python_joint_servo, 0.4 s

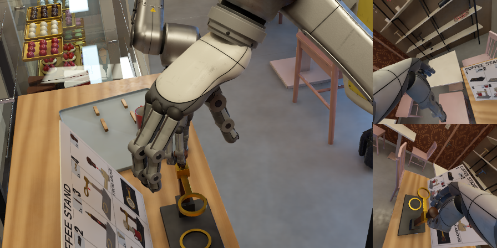R joints 101 87 -117 126 -104 24 -155, 475 -245 196, 0 0 -100, 77 64 0, 33, tips 14 25 134, 26 74 135, 7 74 135, -11 43 66. L joints 88 44 -43 105 66 -109 69, 663 93 506, 0 0 -100, -100 0 0, 104, tips 9 10 133, 25 -112 135, 7 -113 135, -11 -113 131. Torso joints 833. Base. Camera 921 519 899, -42 -69 -58, -83 56 -7
right.servo_j([1.755, 1.519, -2.049, 2.194, -1.813, 0.422, -2.700])
right.gripper.move(0.033)
right.move_thumb(0.014, 0.025, 0.134)
right.move_index(0.026, 0.074, 0.135)
right.move_middle(0.007, 0.074, 0.135)
right.move_ring(-0.011, 0.043, 0.066)
left.servo_j([1.538, 0.760, -0.755, 1.841, 1.149, -1.896, 1.206])
left.gripper.move(0.104)
left.move_thumb(0.009, 0.010, 0.133)
left.move_index(0.025, -0.112, 0.135)
left.move_middle(0.007, -0.113, 0.135)
left.move_ring(-0.011, -0.113, 0.131)
torso.move(0.833)
base.move(0.000, 0.000, 0.000)

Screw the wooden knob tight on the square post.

right.gripper.move(0.036)
right.move_thumb(0.015, 0.025, 0.134)
right.move_index(0.026, 0.077, 0.135)
right.move_middle(0.007, 0.077, 0.135)
right.move_ring(-0.011, 0.043, 0.071)
